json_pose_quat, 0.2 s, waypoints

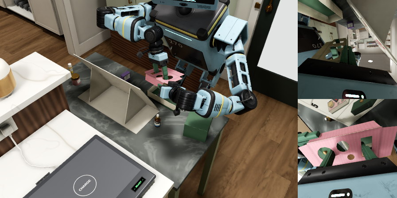R 410 79 180, 13 36 -92, -32 -87 -39, 75. L 485 133 197, -32 -87 -37, 83 -45 34, 1. Base. Camera 1226 692 1022, -54 -46 -70, -65 76 0
{"right": {"position": [0.410, 0.079, 0.180], "rotation": [0.195, -0.965, 0.170, -0.035], "gripper": 0.075}, "left": {"position": [0.485, 0.133, 0.197], "rotation": [0.402, 0.753, 0.341, -0.395], "gripper": 0.001}, "base": [0.000, 0.000, 0.000]}

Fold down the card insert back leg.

{"right": {"position": [0.410, 0.078, 0.180], "rotation": [0.196, -0.965, 0.170, -0.037], "gripper": 0.065}, "left": {"position": [0.482, 0.135, 0.196], "rotation": [0.369, 0.724, 0.401, -0.424], "gripper": 0.000}}
